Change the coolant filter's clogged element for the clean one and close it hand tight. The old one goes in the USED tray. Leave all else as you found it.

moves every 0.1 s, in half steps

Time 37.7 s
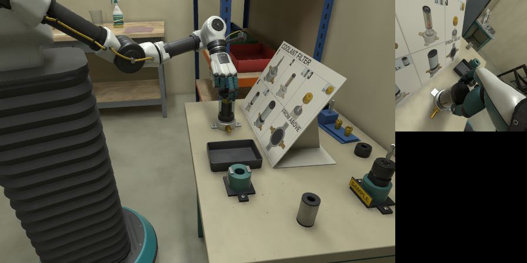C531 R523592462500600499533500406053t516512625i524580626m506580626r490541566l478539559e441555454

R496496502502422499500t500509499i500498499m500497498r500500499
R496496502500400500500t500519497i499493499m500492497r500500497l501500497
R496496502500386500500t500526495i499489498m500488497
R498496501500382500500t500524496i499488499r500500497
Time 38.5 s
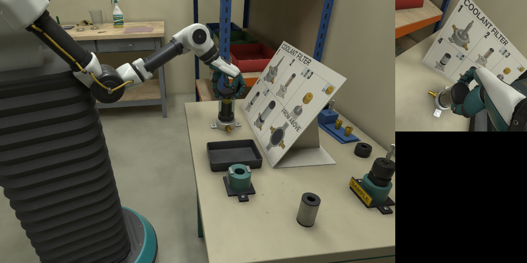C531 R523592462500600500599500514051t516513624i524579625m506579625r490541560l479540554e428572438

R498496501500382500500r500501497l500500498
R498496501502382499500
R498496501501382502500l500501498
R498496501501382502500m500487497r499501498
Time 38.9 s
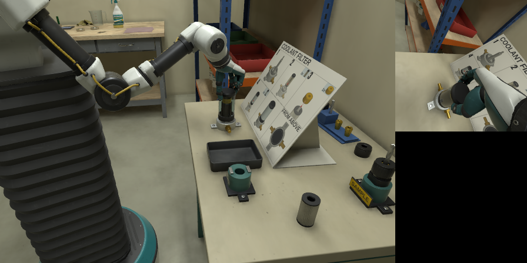C531 R523592462501600499560500580051t516513624i524579625m506579625r490541557l479540552e438570423

R498496501501382502500
R500496500501382502500
R500496500501388502500
R498496501501396502500
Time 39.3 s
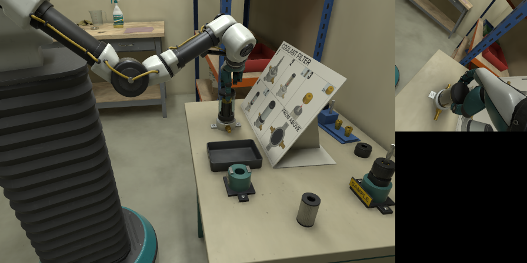C531 R523592462501600499488501599051t517513625i524579625m506579625r490542556l478541551e453558422

R498496501501424502500
R498496501501460502500
hold
hold
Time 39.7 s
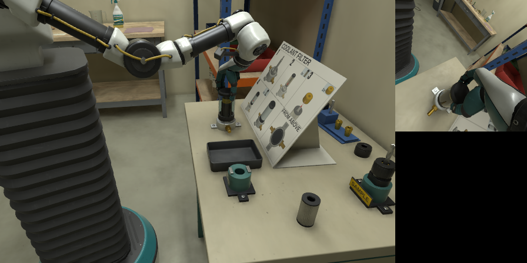C531 R523592462501600501455500589051t518513625i524579625m506579625r490542556l478541551e460549427

R498496501499506503500t497525496i498489499m500488498r500501500l500501500
R498496501499514503500t499511499i499495500m500495499
R498498501498530501500t500499500i500501500m500501500r500499500l500499500
R498498501498550501500t501497500i500502500m500502500r500499500l500499500
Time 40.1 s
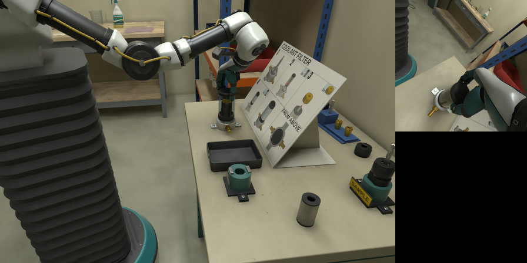C531 R523592462500600500463500593053t517512625i524580625m506580625r490542556l478542551e458551425

R498498501498578501500t500496500i500504500m500504500
R496498500501602502500t499493500i500508500m500508500r500499502l501499502
R494498501500616500500t499495500i500506500m500506500r500499506l501499505
R494496501500616500500t498498500r500499505l501499504
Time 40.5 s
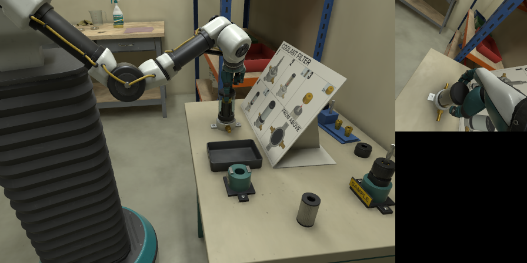C531 R523592462500600500522500598067t517506625i524587625m506587625r490540559l478540553e447565419

R496496502500618500500i499500500
R497496504500616500500r500500502l500500502
R499498503500616500500r500500502
R498498501497616499500r500500502
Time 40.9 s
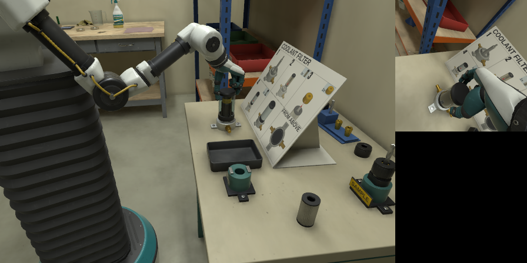C531 R523591462499600501585500553067t515506625i524587625m506587625r490540563l478539557e432573429

R498498501496616500500r500500502l500500502
R496498502496616502500r500500502
R497498504498616501500r500500502
R497498504497616499500l501500501
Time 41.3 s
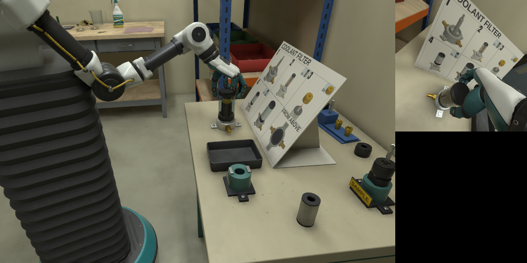C531 R523592462500600502598501479067t515506625i523587625m506587625r490540565l478539559e427570444

R497498504496618500500
R499496503496616502500
R498496501498616501500
R498494501498610501500
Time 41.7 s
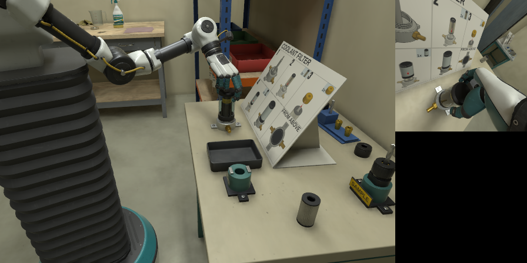C531 R523592462500600501555501416067t515506625i523587625m506587625r490540566l479539559e436560453

R496494500498574501500
R496492500498534501500
hold
hold
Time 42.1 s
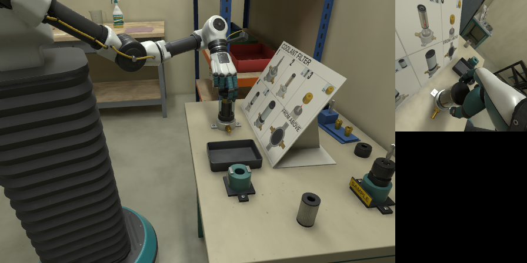C531 R523592462500600500525500403067t515506625i523587625m506587625r490540566l479539559e443553455

hold
hold
R498498501500496500500t500505500i500494500m500494500
R498498501500488500500t500511500i500488500m500488500
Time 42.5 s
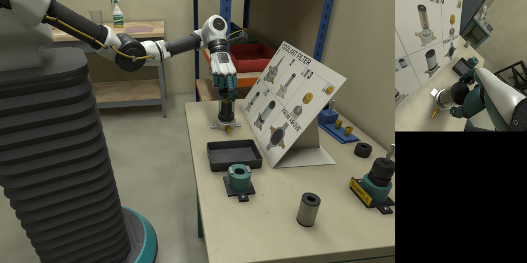C531 R523592462500600500525500403064t515507625i523586625m506586625r490540566l479539559e443553455

R498498501500470500500t500511500i500489500m500488500
R498496501500450500500t500510500i500498500m500497500
R497496504502422499500t500510499i500495500m500495499r500500499
R497496504502400499500t501524496i499489498m500489497r500500497l500500497
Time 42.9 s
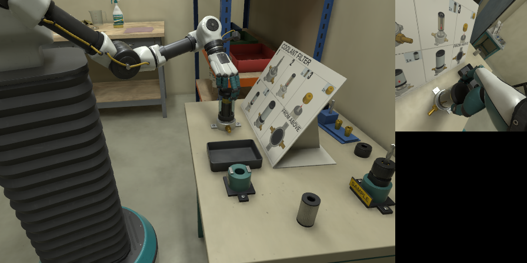C531 R523592462499600500554500416053t515513625i524580626m506581626r490540566l479539559e437559453

R498498501500388500500t502534492i499482497m500483495
R497496499499384498500t502532492r500500497
R497496499499382498500t503535491i498480497m500480495r500500497l501501498
R498496501499384498500l501501498
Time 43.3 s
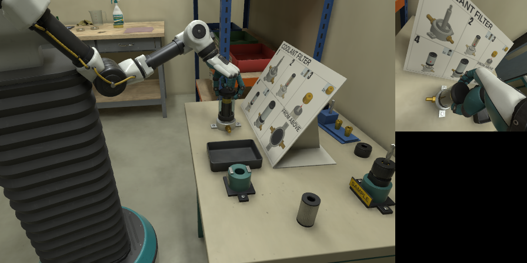C531 R523592462500600500597500476050t516514625i524579626m506579625r490540562l479540556e427570445

R498496501500384500500t502535491r500500497l501501498
R498498501500382500500l500500498
R498498501500380500500i498482496m499482494r500501497l500500498
R498498501500382500500
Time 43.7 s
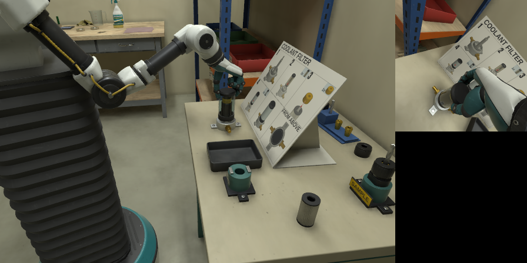C531 R523592462500600499586500551050t516513625i524578626m506578625r490540559l479540553e432573430

R498498501501384502500m500483495r500501498l500501498
R497498499501382502500
R499498498501384502500
R500498500501384502500t500536490r499501499
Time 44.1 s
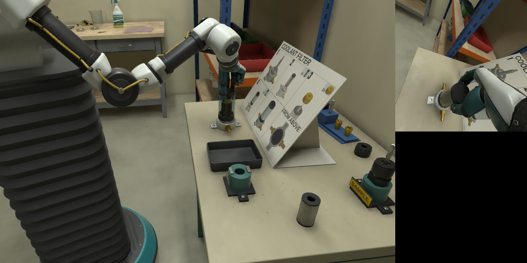C531 R523592462501600499525501597050t517513625i523578625m506578625r490541557l478541551e446565420

R500496500501388502500
R500496500501394502500
R496492500501424502500
R496488500501460502500
